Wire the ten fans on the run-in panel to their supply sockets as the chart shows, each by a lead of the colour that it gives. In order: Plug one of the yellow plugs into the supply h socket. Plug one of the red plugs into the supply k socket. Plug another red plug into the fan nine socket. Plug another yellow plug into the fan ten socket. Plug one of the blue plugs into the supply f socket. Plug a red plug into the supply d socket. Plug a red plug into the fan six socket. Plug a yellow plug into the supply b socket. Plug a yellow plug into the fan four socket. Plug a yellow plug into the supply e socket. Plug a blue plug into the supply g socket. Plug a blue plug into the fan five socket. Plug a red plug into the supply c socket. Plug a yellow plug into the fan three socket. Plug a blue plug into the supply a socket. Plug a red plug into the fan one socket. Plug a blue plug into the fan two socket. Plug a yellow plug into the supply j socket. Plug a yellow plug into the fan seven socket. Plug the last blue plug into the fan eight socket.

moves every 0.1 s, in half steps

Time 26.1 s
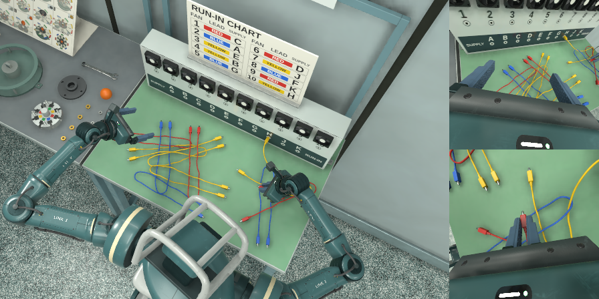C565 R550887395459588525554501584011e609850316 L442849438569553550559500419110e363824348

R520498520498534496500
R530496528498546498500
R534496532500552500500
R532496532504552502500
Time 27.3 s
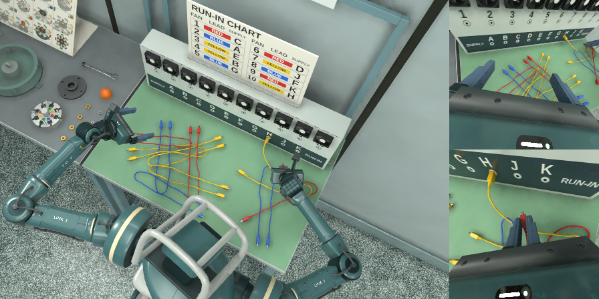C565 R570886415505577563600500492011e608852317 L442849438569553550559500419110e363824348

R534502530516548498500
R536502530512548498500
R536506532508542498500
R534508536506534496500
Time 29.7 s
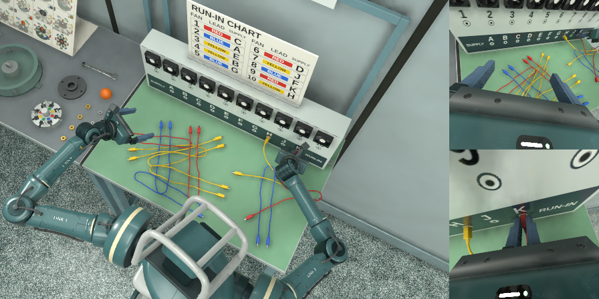C565 R584888431532571563589500455011e599855329 L442849438569553550559500419110e363825348

hold
R498502498
hold
hold
R498502498500500500515
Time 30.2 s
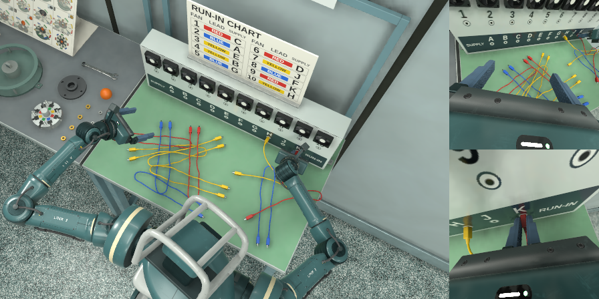C565 R584888431532571563589500455011e599855329 L442849438569553550559500419110e363825348

R498502498500500502513
hold
R502498500
R498494496
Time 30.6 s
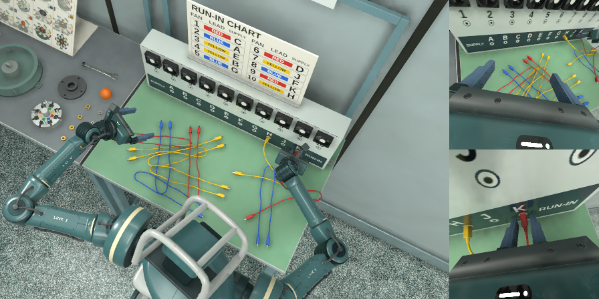C565 R583888430531571563589501455024e599855329 L442849438569553550559500419110e363825348

R494486488
R486478476498492500500
R480470464498480500500
R476470460496466500500
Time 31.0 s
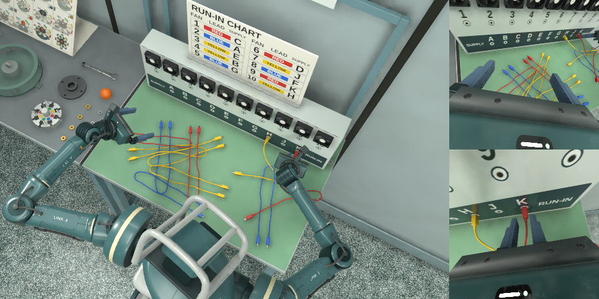C565 R580883424525572565593500464024e603854325 L442849438569553550559500419110e363825348

R476478464492454502500
R476486468490448502500
R478490468488446502500
R478492468486446502500
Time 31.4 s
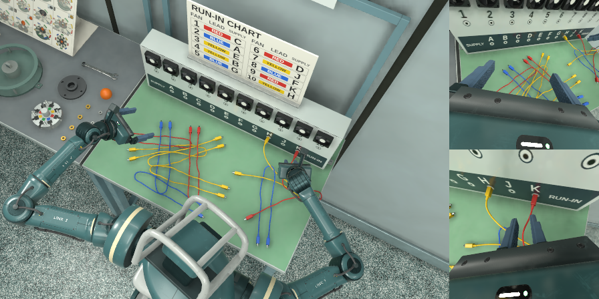C565 R575880417499577564600500501024e609850317 L442849438569553550559500419110e363825348

R478494468488446500500
R480494468488446498500
R480494466490446498500
R480496464492446498500
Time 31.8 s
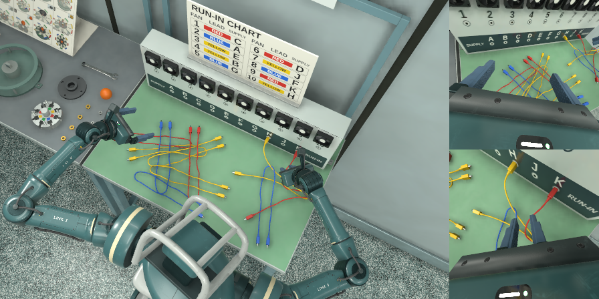C565 R570879410477582553592500540024e612847313 L442849438569553550559500419110e363825348

R482502460494446496500
R482502460496446498500
R480502462498446500500
R482502462500446500500
